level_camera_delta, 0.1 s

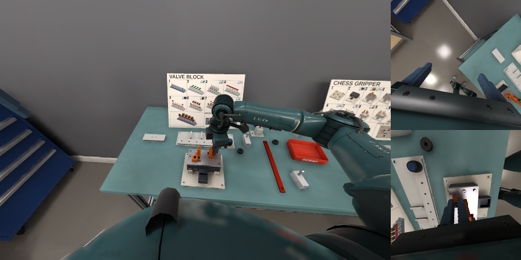R 83 438 328, 0 100 0, 7 0 -100, 9. L -460 187 217, -13 97 22, 87 0 50, 110. Base. Head -10 45. Camera 1397, 0 71 71, 100 0 0

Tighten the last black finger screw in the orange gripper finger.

R500500499500526500491 L500500500
